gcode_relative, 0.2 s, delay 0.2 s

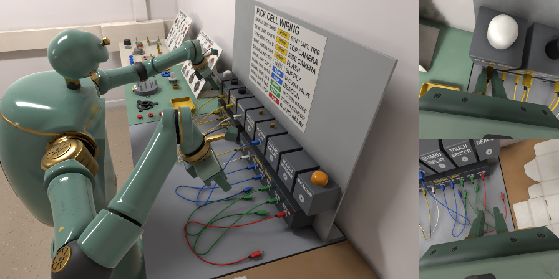R 455 -379 256, 50 0 -87, 0 -100 0, 22. L 648 309 177, 50 0 -86, 0 -100 0, 12. Camera 281 -844 742, 23 78 -58, 96 -28 0

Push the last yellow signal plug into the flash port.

T1 G91 G1 X-0.6 Y0.4 Z0.1
T2 G91 G1 X4.2 Y0.7 Z0.3 A0.0 B0.0 C0.0 S0.0
